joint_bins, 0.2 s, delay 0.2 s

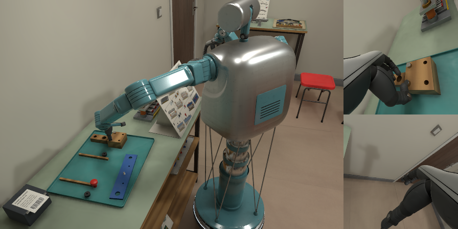R joints 48 18 -23 116 20 -112 30, 515 -181 242, 0 0 -100, 100 0 0, 96, tips 15 -12 123, 21 106 124, 4 106 125. L joints 78 106 -114 85 158 -27 -83, 291 618 66, 6 -1 -100, -98 19 -6, 13, tips 18 -27 107, 17 -67 108, 6 -43 74. Torso joints 346. Base. Camera -771 836 898, 72 -40 -57, -50 -86 -3

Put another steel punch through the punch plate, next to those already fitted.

128 128 128 128 128 128 128 255 128 128 128 128 128 128 128 128 128 133 125 120 124 133 129 123 35 128 128 128 128 128 128 128 128 128 128 128 128 128
